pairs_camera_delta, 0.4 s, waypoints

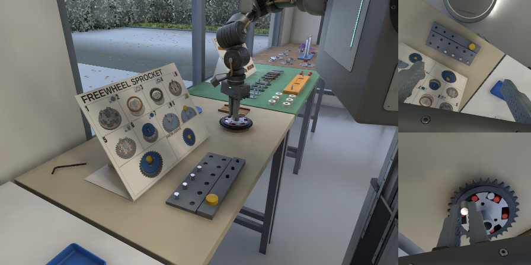R 132 -73 1024, 0 89 45, -58 -37 73, 12. L 91 -245 510, 0 89 45, -19 44 -87, 110. Base. Camera 1358, 0 -89 -45

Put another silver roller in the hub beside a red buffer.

R: position x=+4 y=+10 z=+15 rotation rx=+0.2 ry=+0.0 rz=+0.0 grip=-12 | L: position x=-1 y=+1 z=-1 | base forward=+0 left=+0 turn_left=+0.0
